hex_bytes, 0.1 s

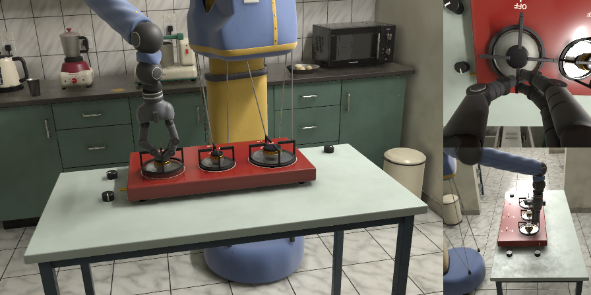R -212 497 1321, 3 100 8, 98 -5 17, 0, tips 0 -11 176, 15 11 178, -15 11 178. Base. Camera 632, -2 34 94, 100 5 0

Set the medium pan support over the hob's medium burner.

80C7F780E800800800FFF800800800800800800800800800800800800
